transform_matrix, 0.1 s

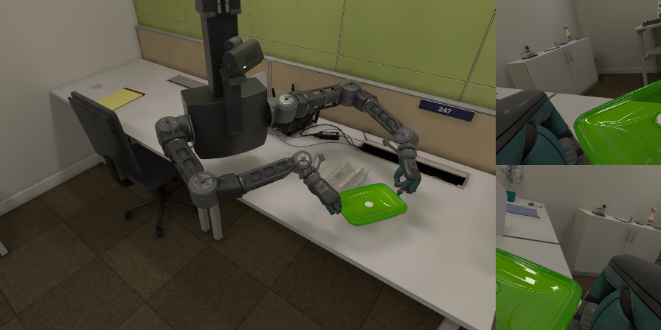R 506 248 103, 22 37 -91, 97 3 24, 0, tips 21 44 80, 17 47 124, 6 43 74, -10 41 66. L 514 506 104, 17 -38 -91, -96 14 -24, 0, tips 21 -44 80, 17 -49 125, 6 -43 75, -10 -40 66. Base. Camera 1170 -304 955, -75 25 -61, 34 94 -4
right matrix: -0.120 0.969 0.216 0.506 0.930 0.033 0.365 0.248 0.347 0.245 -0.905 0.103; gripper: 0.000; thumb: 0.021 0.044 0.080; index: 0.017 0.047 0.124; middle: 0.006 0.043 0.074; ring: -0.010 0.041 0.066
left matrix: -0.222 -0.960 0.169 0.514 -0.913 0.144 -0.383 0.506 0.343 -0.239 -0.908 0.104; gripper: 0.000; thumb: 0.021 -0.044 0.080; index: 0.017 -0.049 0.125; middle: 0.006 -0.043 0.075; ring: -0.010 -0.040 0.066
base: 0.000 0.000 0.000

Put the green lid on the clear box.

right matrix: -0.128 0.969 0.213 0.503 0.925 0.039 0.378 0.253 0.358 0.246 -0.901 0.115; thumb: 0.021 0.045 0.080; index: 0.018 0.046 0.123; middle: 0.006 0.044 0.074
left matrix: -0.229 -0.961 0.157 0.515 -0.905 0.151 -0.397 0.498 0.357 -0.233 -0.904 0.115; index: 0.016 -0.052 0.126; ring: -0.010 -0.041 0.066
